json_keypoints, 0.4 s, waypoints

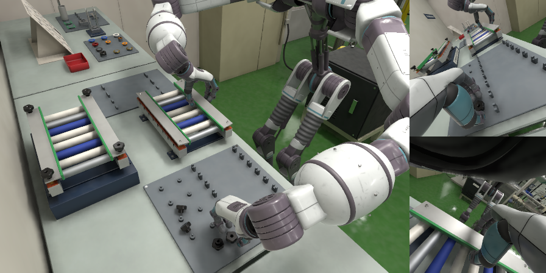R 544 -42 90, -2 -1 -100, -100 0 2, 52, tips 21 22 153, 34 94 155, 9 94 154. L 756 473 36, 0 0 -100, -12 99 0, 36, tips 21 -30 153, 34 -86 154, 9 -86 155. Base. Camera 1034 774 723, -40 -64 -66, -85 53 0
{"right": {"points": [545.7, -40.9, 209.9, 579.4, -41.6, 89.3, 507.7, -41.9, 90.6], "thumb": [21.3, 21.8, 152.9], "index": [33.8, 93.9, 154.9], "middle": [9.0, 93.9, 154.1]}, "left": {"points": [756.9, 473.1, 155.7, 753.0, 501.1, 35.7, 759.6, 445.1, 35.7], "thumb": [21.3, -29.5, 152.8], "index": [33.9, -86.2, 154.3], "middle": [9.2, -86.5, 154.6]}, "base": [0.0, 0.0, 0.000]}

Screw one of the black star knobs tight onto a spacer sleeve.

{"right": {"points": [545.2, -41.1, 210.5, 579.1, -42.0, 89.9, 507.4, -41.6, 91.1], "thumb": [21.3, 22.0, 152.9], "index": [33.7, 93.2, 154.8], "middle": [8.9, 93.2, 154.0]}, "left": {"points": [756.7, 473.0, 146.7, 753.0, 501.1, 26.7, 759.7, 445.1, 26.7], "thumb": [21.4, -29.3, 152.9], "index": [33.9, -85.6, 154.3], "middle": [9.2, -86.6, 154.6]}, "base": [-0.9, -0.5, 0.000]}
